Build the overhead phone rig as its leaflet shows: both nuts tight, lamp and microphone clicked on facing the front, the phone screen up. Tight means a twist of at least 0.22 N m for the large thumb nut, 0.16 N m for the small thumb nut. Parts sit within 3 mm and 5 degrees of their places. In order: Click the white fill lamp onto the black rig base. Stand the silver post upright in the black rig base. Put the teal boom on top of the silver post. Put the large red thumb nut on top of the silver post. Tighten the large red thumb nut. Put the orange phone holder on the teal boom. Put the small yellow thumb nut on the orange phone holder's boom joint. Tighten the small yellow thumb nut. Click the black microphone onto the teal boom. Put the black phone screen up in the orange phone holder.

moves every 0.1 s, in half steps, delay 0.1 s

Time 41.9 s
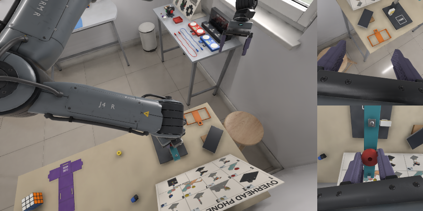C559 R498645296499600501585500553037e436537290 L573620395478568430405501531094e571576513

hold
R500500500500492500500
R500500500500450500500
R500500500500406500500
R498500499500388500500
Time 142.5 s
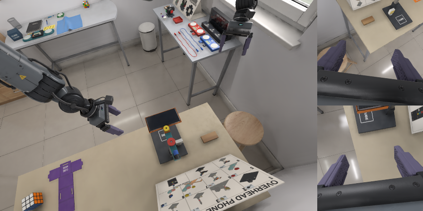C559 R444634316543590501531486406093e400496313 L573620395478568430405501531094e571576513

hold
hold
hold
hold
hold
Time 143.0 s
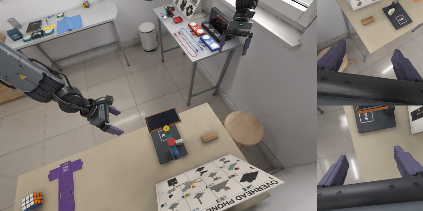C559 R444634316543590501531486406093e400496313 L573620395478568430405501531094e571576513

done
